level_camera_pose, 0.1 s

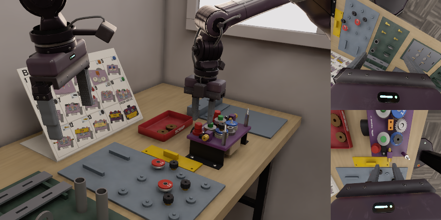R 124 400 928, 0 100 0, 87 -1 -50, 36. L -155 238 549, 11 99 9, -22 11 -97, 110. Base. Camera 541, 1 38 93, 100 -3 0
R531600482500600500587499450036 L461560387511599509478511403110 B500500500

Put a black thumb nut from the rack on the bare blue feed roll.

R522602476500600500600500491036 L461559387
